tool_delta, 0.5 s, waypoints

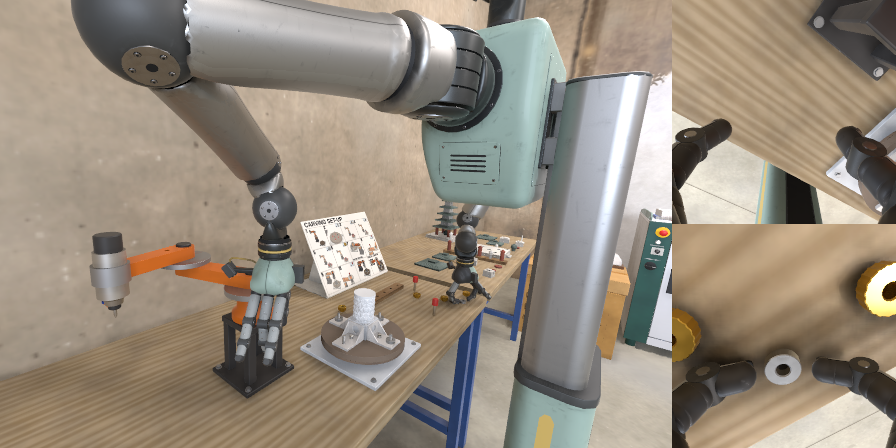R 490 494 1106, 8 100 3, 93 -9 35, 35, tips 0 -27 129, 23 102 129, 0 25 130, -23 100 131. L -103 316 551, 0 100 0, 14 0 99, 74, tips 0 47 145, 23 -101 131, 0 -45 146, -23 -101 131. Base. Camera 496, 1 19 98, 100 -4 0

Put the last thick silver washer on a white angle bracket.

R500500500500500500476t500513500m500488500r500503497 L500500500500500500501t500500500i500497497m500501500r500498498 B500500500
